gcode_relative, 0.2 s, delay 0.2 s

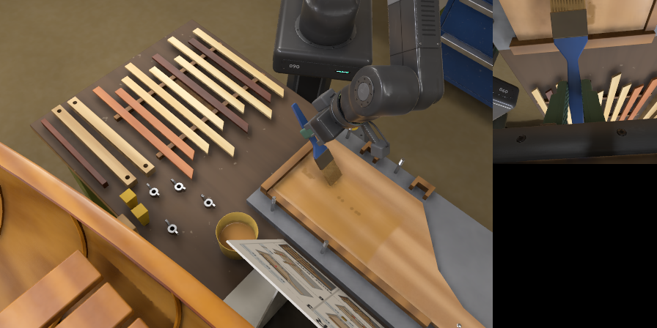R 501 -30 131, -27 -38 -88, 81 -59 0, 15. Base. Camera 1040 -97 846, -52 -6 -85, -14 99 2

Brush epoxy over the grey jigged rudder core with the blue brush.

G91 G1 X-13.7 Y-19.0 Z-0.2 A0.0 B0.0 C0.0 S0.0
